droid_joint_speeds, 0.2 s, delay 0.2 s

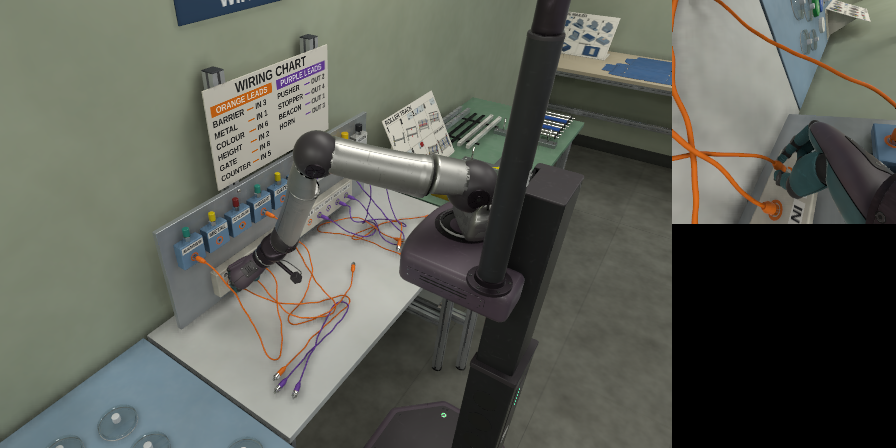R joints -38 76 -22 88 -33 -35 -19, 607 239 82, 59 -20 -79, 15 98 -14, 3, tips 12 33 124, 16 57 125, 6 45 62, -10 43 56, -22 42 51. Torso joints 931. Base. Camera -252 930 1055, 49 -66 -58, -81 -59 0

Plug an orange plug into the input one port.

[0.07, -0.03, 0.12, -0.13, -0.13, 0.32, 0.24, 1.00, 0.000, 0.000, 0.000, 0.000, 0.000, 0.000, 0.000, 0.000, 0.000, 0.000, 0.000, 0.000, 0.000, 0.000, 0.000, 0.000, 0.000, 0.000, 0.00]
